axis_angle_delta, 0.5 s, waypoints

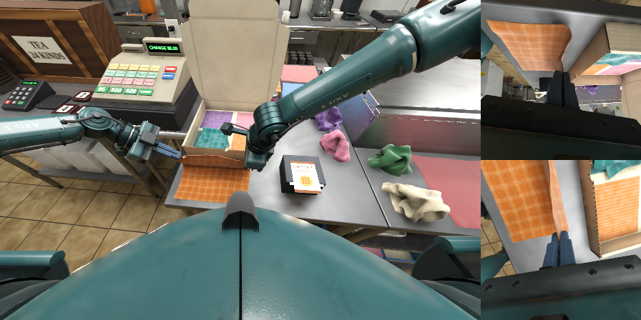R 409 -22 92, 23 18 -96, 97 -9 22, 2. L 436 208 97, 8 -72 -69, 97 -9 22, 2. Base. Head 0 52. Camera 104 0 496, 62 0 -79, 0 -100 0

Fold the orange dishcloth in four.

right position: -3.0 0.4 -1.9; rotation: -0.08 -1.00 0.01 6.7; gripper: 0.0
left position: -3.1 0.4 -1.8; rotation: -0.07 -1.00 -0.01 6.7; gripper: 0.0
base: 0.0 0.0 0.0
head: -0.2 -0.1
